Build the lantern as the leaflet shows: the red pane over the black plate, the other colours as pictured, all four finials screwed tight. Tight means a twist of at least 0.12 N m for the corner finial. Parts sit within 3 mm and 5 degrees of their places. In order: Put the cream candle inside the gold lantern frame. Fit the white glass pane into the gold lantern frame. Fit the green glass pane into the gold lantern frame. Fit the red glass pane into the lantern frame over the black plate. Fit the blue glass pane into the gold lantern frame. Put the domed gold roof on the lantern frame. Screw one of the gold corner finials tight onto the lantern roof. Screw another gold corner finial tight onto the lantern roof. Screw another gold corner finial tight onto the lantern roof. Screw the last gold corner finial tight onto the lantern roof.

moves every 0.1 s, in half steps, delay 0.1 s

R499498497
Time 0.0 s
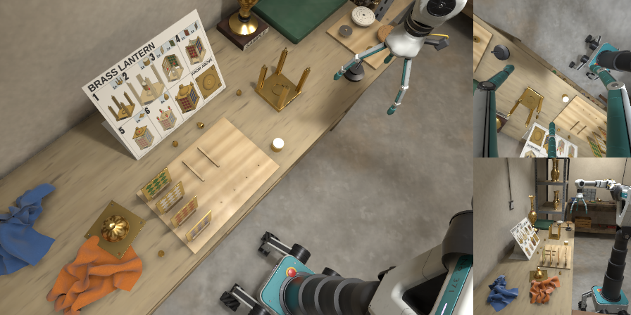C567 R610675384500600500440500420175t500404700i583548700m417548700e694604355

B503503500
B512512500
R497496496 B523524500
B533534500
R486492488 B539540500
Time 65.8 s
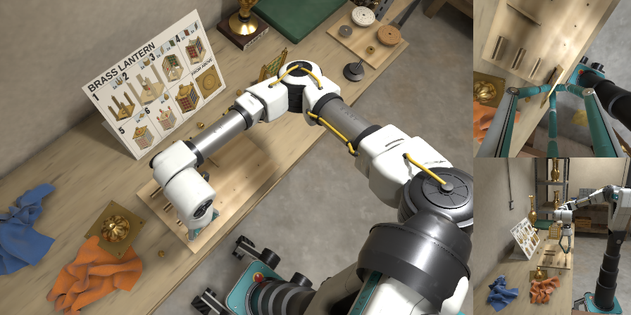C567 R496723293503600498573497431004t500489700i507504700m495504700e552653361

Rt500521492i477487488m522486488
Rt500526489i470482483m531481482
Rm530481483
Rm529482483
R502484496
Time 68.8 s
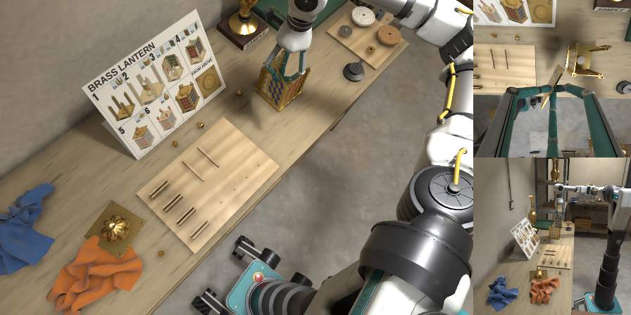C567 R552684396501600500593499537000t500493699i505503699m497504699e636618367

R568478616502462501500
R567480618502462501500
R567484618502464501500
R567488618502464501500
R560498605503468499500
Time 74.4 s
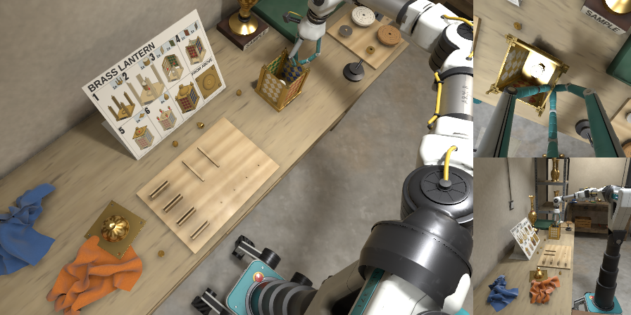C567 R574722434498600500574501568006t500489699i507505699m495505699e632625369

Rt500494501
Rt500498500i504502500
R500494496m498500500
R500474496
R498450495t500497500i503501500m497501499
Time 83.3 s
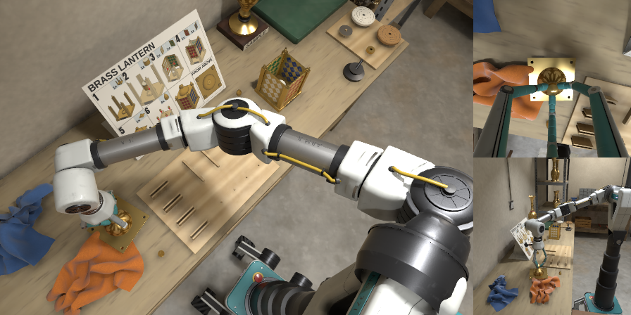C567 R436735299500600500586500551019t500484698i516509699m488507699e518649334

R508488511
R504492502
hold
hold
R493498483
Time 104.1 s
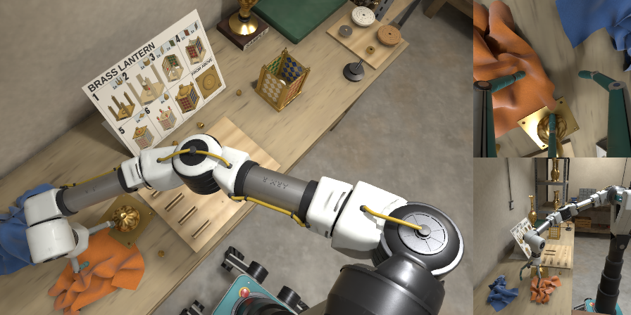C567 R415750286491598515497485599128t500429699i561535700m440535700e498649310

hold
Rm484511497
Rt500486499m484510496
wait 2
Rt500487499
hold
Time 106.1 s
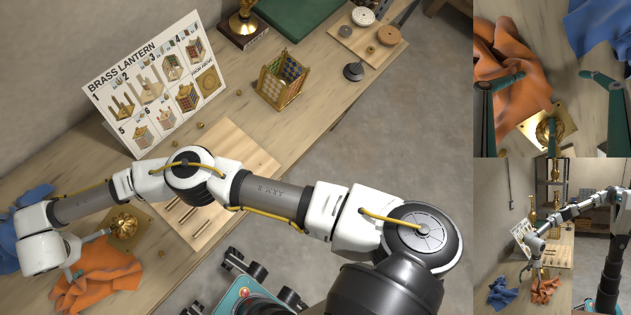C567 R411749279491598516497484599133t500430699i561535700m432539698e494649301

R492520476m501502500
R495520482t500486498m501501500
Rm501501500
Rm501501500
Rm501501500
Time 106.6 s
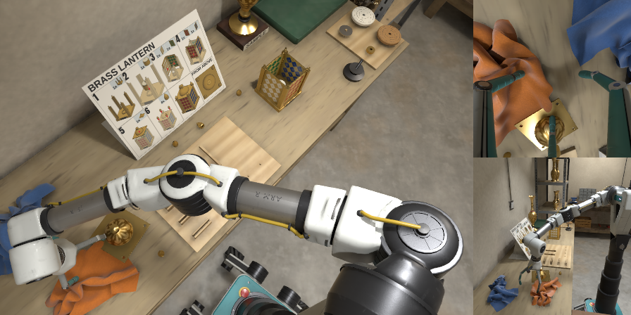C567 R409749276491598516497484599132t500427699i561535700m436538699e493649298

Rt500489499m500501500
Rm499500500
Rt500490499m499500500
R502520492t500501500i498499500m503498500
R503522490t500510501i487493501m512492501
R506524492509504500500t500523501i472484500m528483500
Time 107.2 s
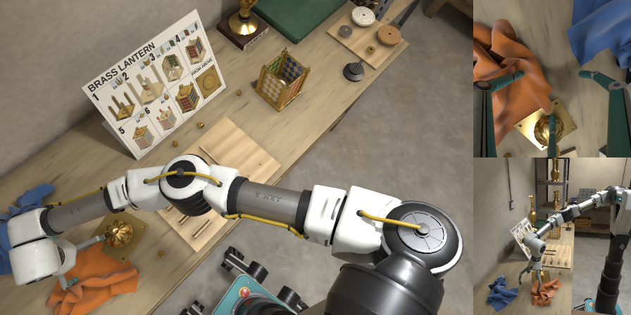C567 R409750276491598515497484599127t500429699i560535700m440535700e493650298

R508524497512512499500t500501501i501501500m499500500
R512524504512518499500
R514526507512522499500t500491500
R513528504510520498500t500499501i500500499m500500499
R511528505t500495501i501500499m499501499
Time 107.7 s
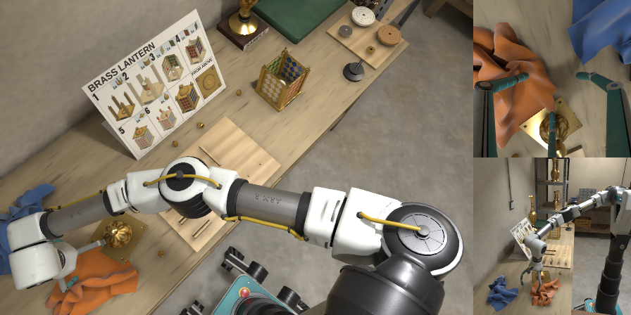C567 R411750275492598516506485599119t500436699i557533700m442533700e493650298

R508528506t500492502i504502500m496502500
R506526510t500487501i507504500m493504500
R506526510t500492501i501501500m498501500
R505528509t500486500i503502500m494505500
R505526509514502498500
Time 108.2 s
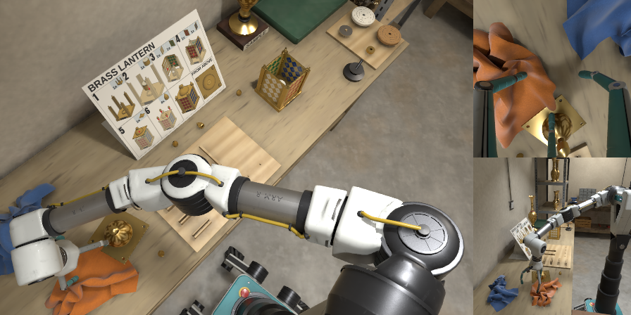C567 R411750276493599515510486599124t500432699i560535700m441532700e493650299

R506526510t500482500i507504500m489509499
R505526509t500486500i502501500m492507499
R505528509t500482499i505503500m486512498
R505528507t500484498i503501500
R505528509t500481497i505503500m482516497
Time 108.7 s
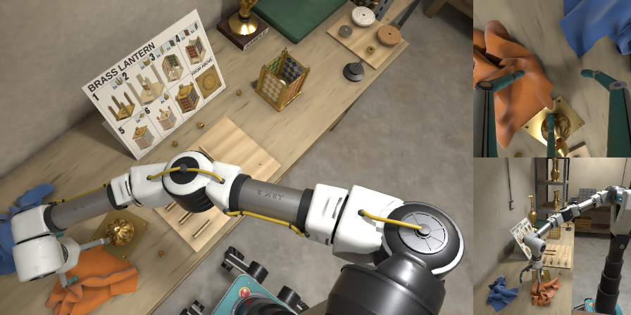C567 R411749277492599515510486599136t500425701i567539700m437533701e494650301

Rt500481497m482517496
Rt500481497m481519495
Rt500481496m482520494
R504528502m481521493
Rt500481495m481522492
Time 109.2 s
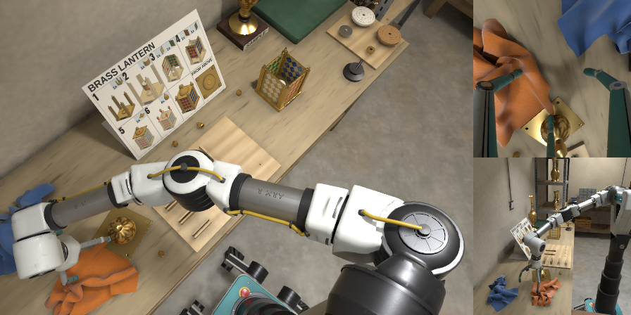C567 R412749278493599514510486599144t500422701i571541700m433534702e494650301

Rt500480495m480523492
R504528500t500480495m480523491
Rt500480495m480524491
Rm480524491
Rt500479495m480524490
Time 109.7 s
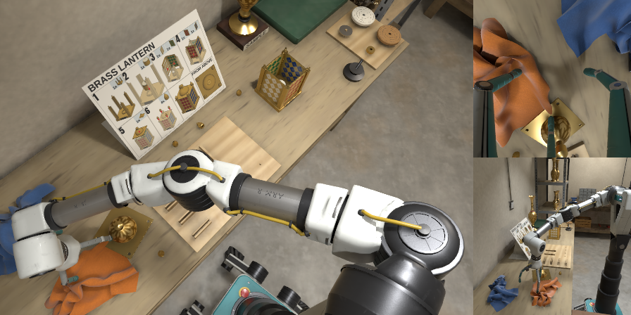C567 R412749278493599515510486599147t500421700i571541700m431537701e494650301

Rm479524490
Rt500479494m479525489
Rt500478494
hold
Rm480523490
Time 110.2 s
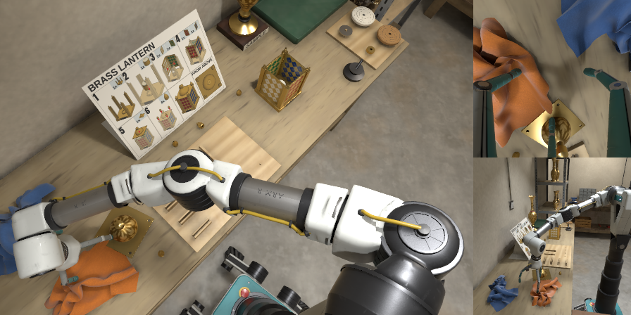C567 R412749279493599515510486599150t500420700i571541700m429541700e494650301

Rt500476494i503501500m477524489
R504528502m477525489
R504528504i502501500
R504528504t500474494i502502500m475526488
R505528507t500476494i501501500
R505528507t500474494i504502500m472527487
R505528507t500476494i502501500m473527487
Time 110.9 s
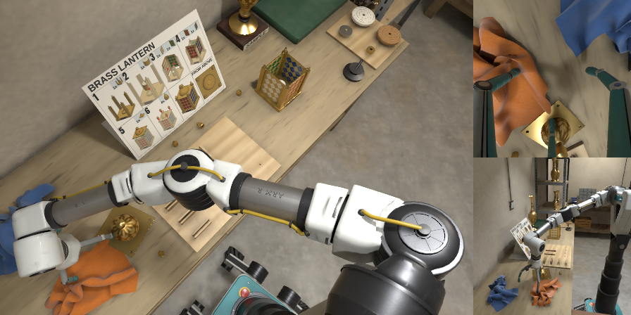C567 R412749279493599515510486599157t500417700i575544700m426542700e494650302

R506526510t500473493i504502500m471529485
R506528510t500474492i502501500
R505528512514502498500t500472492i504502500m468531482
R506528510m469532482
R507528508i502501500m469533481
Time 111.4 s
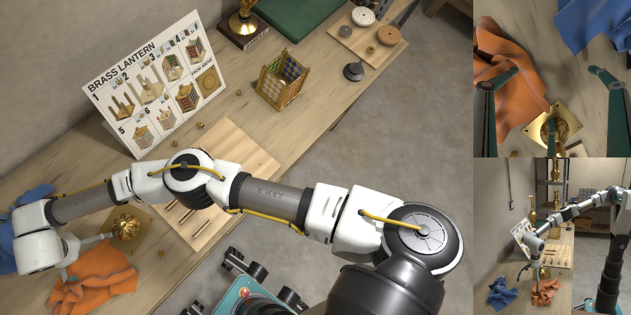C567 R411749280493599515511486598167t500410701i582547700m424541702e494649302

Rm471530481
Rt500484493m471523481
Rt500499499m511486508
Rt500507503m521477515
Rt500511505m520479514
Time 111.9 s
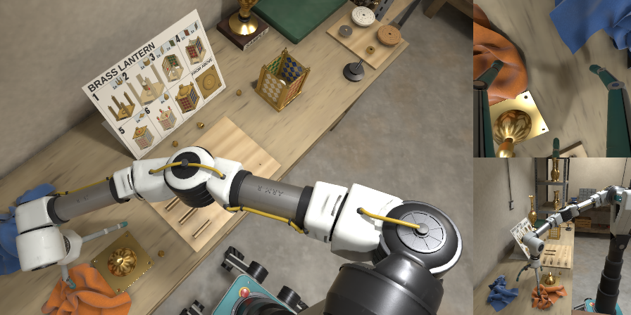C567 R412750282493599515511486598175t500386691i583547700m402564690e495650303

Rt500514506m510489506
Rt500516507
Rt500519508
Rt500520509
Rt500522509
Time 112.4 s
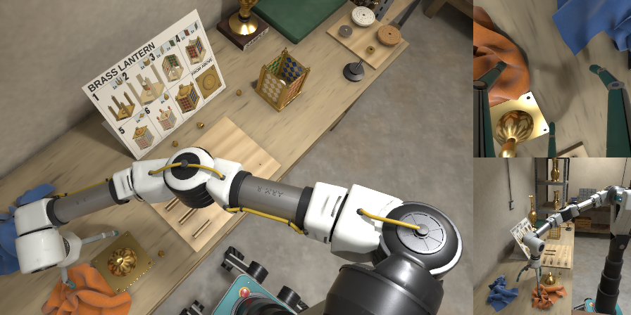C567 R412750280493599514511487599175t500392694i583547700m417548699e495650303

Rt500523509
Rt500524508
Rt500525508
Rt500524508
Rt500523507
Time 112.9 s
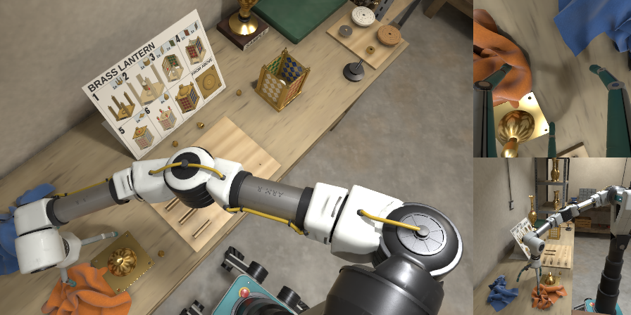C567 R411750280492599513511488599175t500401698i583547700m417548699e495650303

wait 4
Rt500517505
hold
R507522512t500516505
R507512512
R507498512
R506482510t500514505
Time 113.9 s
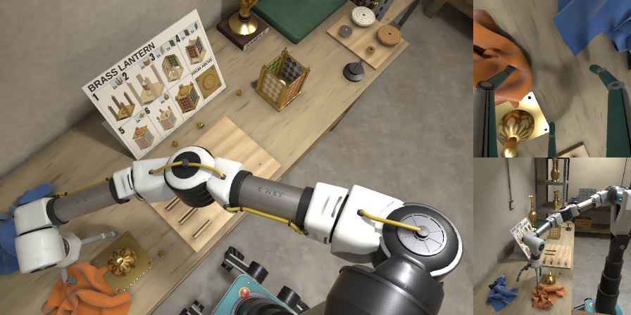C567 R412749280492599514511487599175t500408701i583547700m417548699e495649304

R504466504
R503442499t500503501
R503424495t500491497
R502420496t500486495
R504426496503504499500t500492496i497499500m503498500
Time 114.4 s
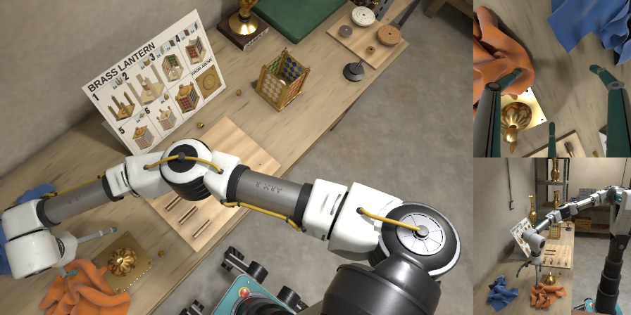C567 R412739282494598520511481598172t500414703i583547700m417548699e494643307

R519430489496518498500t500503498i492496500m508495500
R540432482490534497500t500510499i490494500m511494500
R568440471483556498500t500511500i490494500m510494500
R591452465479570498500t500512500i490494500m510494500e539514562
R608468457478578500500t500512500i490494500m510494500
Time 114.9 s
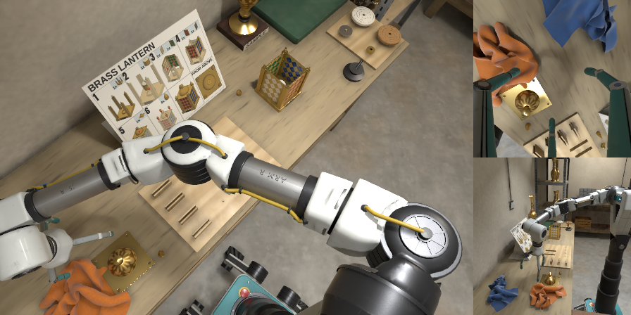C567 R420726279498599515532486594147t500420700i570540700m431540700e497638316

R611484456477578502500t500511500i490494500m510494500
R594504464481566502500t500512500i490494500m510494500
R570518472486548502500t500512500i490494500m511494500
R540524482493528501500t500512500i490494500m511494500
R517522488t500512500i490494500m511494500
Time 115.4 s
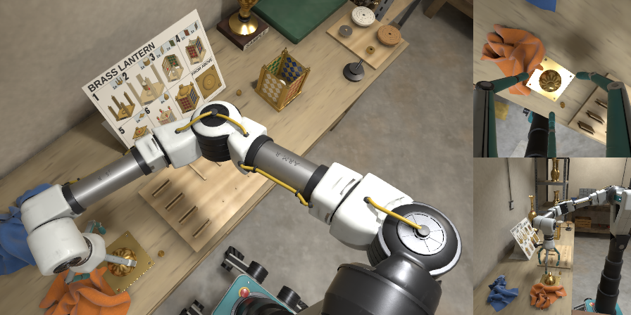C567 R440725271500600501572499570107t500441700i553530700m448530699e508646327

R504516496t500512500i490494500m511494500
Rt500512500i490494500m511494500
Rt500512500i490494500m511494500
Rt500512500i489494500m510494500
Rt500511500i489494500m510494500
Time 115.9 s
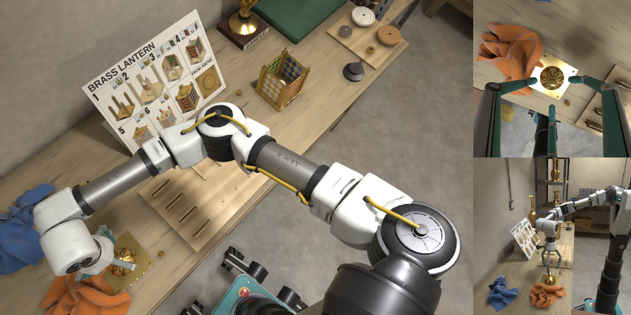C567 R441727270500600501574500567068t500461700i537521700m465520700e509647327

Rt500505500i495498500m504498500
Rt500503500i495497500m504498500
Rt500504499i495497499m505497499
R502514496498500499500t500501500i498498500m502499500
R503534495
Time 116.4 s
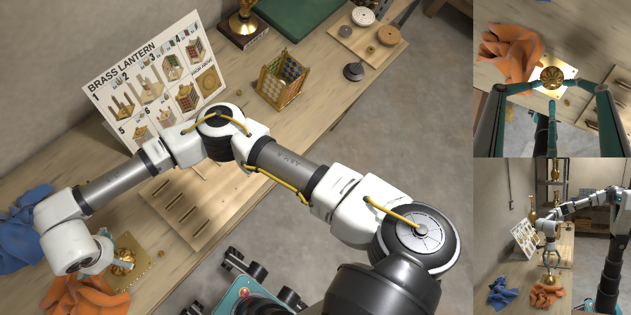C567 R441727270500600501574500567045t500471699i526515699m475514699e509647327

R503550495i501500500
R500552496
R499540497
hold
R502508496
